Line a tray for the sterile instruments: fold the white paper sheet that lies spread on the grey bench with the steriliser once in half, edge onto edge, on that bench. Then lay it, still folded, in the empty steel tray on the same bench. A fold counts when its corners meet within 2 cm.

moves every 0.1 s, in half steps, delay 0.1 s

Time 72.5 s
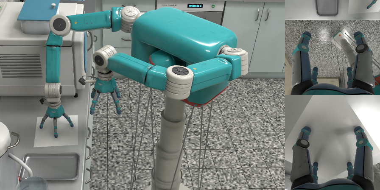C536 R413813619499600500598500518126t500427623i573500623m500573623r427500623e420698658 L478734564500600500425500566126t500573623i573500623m500427623r427500623e542683530

R506502500498468499500
R506502500500464500500
R507502499500460500500i498500501
R510500496498460499500
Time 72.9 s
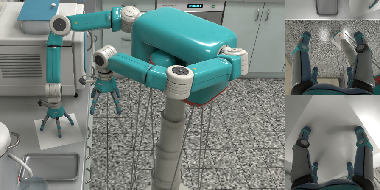C536 R414813619499600500591501542126t500427623i574500623m500573623r427500623e420699658 L478734564500600500425500566126t500573623i573500623m500427623r427500623e542683530

R512500496499460497500
R511502494500460500500
R512502492500460500500
R515500491498460499500i497500501
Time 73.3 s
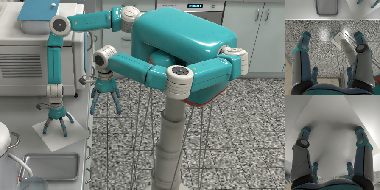C536 R416813617499600500575500567126t500427623i574500623m500573623r427500623e420699657 L478734564500600500425500566126t500573623i573500623m500427623r427500623e542683530

R515500491498460499500t500501500e502500490
R514500488500460500500e503502482
R514502486500460500500e504502486
R516500487499460497500i497500501e503504488
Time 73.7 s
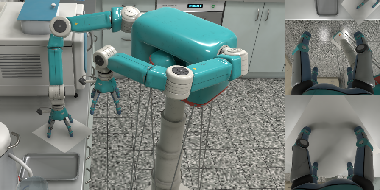C536 R419813614499600500553500585126t500428623i573500623m500573623r427500623e421699654 L478734564500600500425500566126t500573623i573500623m500427623r427500623e542683530

R516500487499460497500
R518500484500458500500
R518500482500458500500t500500501i496500502
R519500480498460499500
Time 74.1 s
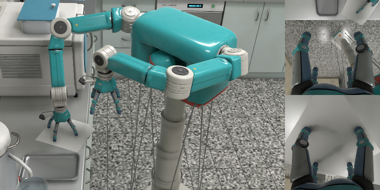C536 R422813611500600500525500597126t500427623i573500623m500573623r427500623e422699651 L478734564500600500425500566126t500573623i573500623m500427623r427500623e542683530

R519500480498462499500
R520500482501464498500
R518502484501468498500
R514502486500476500500
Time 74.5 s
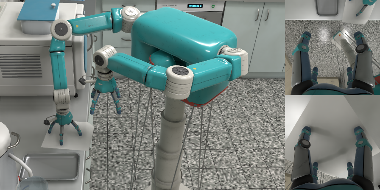C536 R425813606500600500500500600126t500427624i573500623m500573623r427500623e423700648 L478734564500600500425500566126t500573623i573500623m500427623r427500623e542683530

R509500493500486500500t500501500
R505496498501492498500
R504486502
R501470503
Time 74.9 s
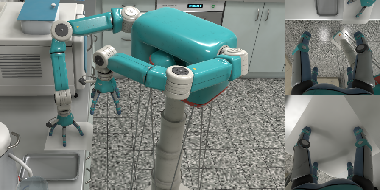C536 R427812605500600500493500600126t500428624i571500624m500573623r427500623e423699647 L478734564500600500425500566126t500573623i573500623m500427623r427500623e542683530

R502454501i501500499
R508456501t500499499i502500499
R512466503
R509482504
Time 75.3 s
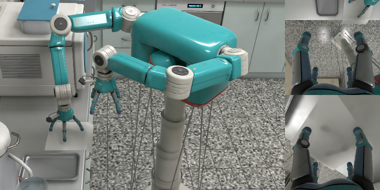C536 R428804605500600500493500600126t500427623i572500623m500573623r427500623e422693649 L478734564500600500425500566126t500573623i573500623m500427623r427500623e542683530

hold
Ri501500500
hold
Rt500494497i500500499m500507496r501500499
Rt500482490i491500503m500515492r509500503
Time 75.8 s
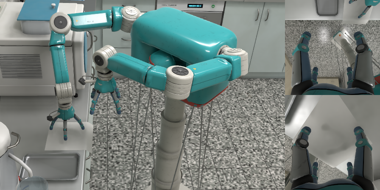C536 R428804606500600500493500600126t500426622i573500623m500574622r428500623e422692649 L478734564500600500425500566126t500573623i573500623m500427623r427500623e542683530

Rt500476484i483500505m500515492r517500505
Rt500482486i483500504m500515490r517500504
Ri483500503m500511491r517500503
Ri485500502m500509492r516500502
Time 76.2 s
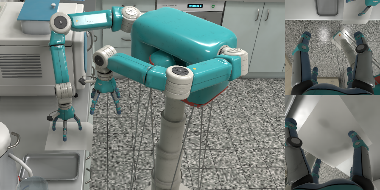C536 R428804606500600500493500600126t500403607i555500628m500592612r445500627e422692649 L478734564500600500425500566126t500573623i573500623m500427623r427500623e542683530

Ri487500501m500507494r514500501
Ri490500500r510500500
Ri494500499r507500499
Ri495500499r505500499
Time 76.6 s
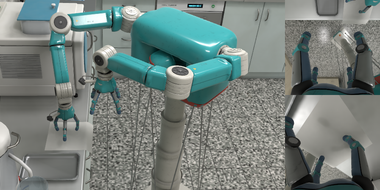C536 R428804606500600500493500600126t500402606i542500628m500599606r459500628e422692649 L478734564500600500425500566126t500573623i573500623m500427623r427500623e542683530

Ri496500498r505500498
Ri496500498r504500498
R500496500i495500498r504500498
Ri495500498r505500498
R504496502499500502500i495500498r505500498
R514494504500500511500i495500498r504500498
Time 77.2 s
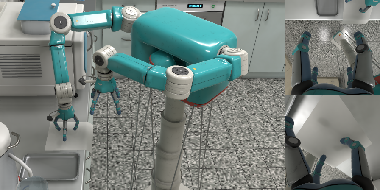C536 R428803605500600500493500600126t500402606i534500625m500599606r467500625e422692649 L478734564500600500425500566126t500573623i573500623m500427623r427500623e542683530

R526492506499500519500e501498492
R536488506497500527500i498500499e502504490
R542488509498500532500e508504475
R545488506499500534500
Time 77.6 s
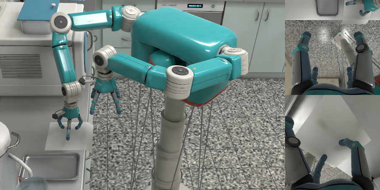C536 R434802606485599499493500600126t500402606i530500624m500599606r470500623e423692646 L478734564500600500425500566126t500573623i573500623m500427623r427500623e542683530

R545488506498500536500
R546490504496500535500
R545494506496502535500
R547502507497502533500
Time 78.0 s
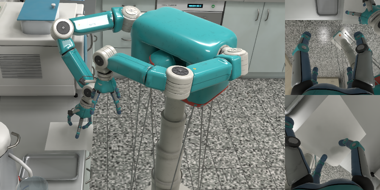C536 R443800607460592497492500600126t500402606i530500623m500599606r470500623e427697636 L478734564500600500425500566126t500573623i573500623m500427623r427500623e542683530

R550508506499500534500
R548510505498500536500
R548510505498500536500
R545516506499500534500e569560438
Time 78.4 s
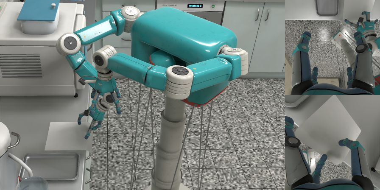C536 R452802608438578496493500600126t500402606i530500623m500599606r470500623e438711623 L478734564500600500425500566126t500573623i573500623m500427623r427500623e542683530

R541524506498500532500e575560445
R532536502497500529500e568570468
R523546503498500525500
R514550504500500522500
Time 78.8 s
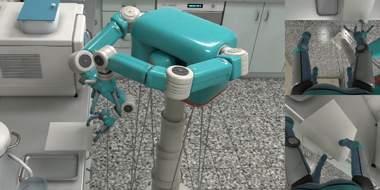C536 R460808608422562494493500600126t500402606i530500623m500599606r470500623e452725615 L478734564500600500425500566126t500573623i573500623m500427623r427500623e542683530

R510544502499500519500
R507524503500500511500
hold
hold
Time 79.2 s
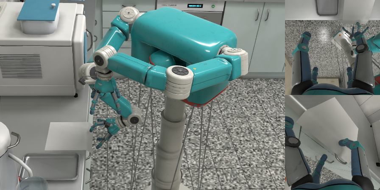C536 R461816609415553494493500600126t500402606i530500623m500599606r470500623e459733615 L478734564500600500425500566126t500573623i573500623m500427623r427500623e542683530

R500498500
R498498499499500502500
R491504496499500508500
R483510493499500513500
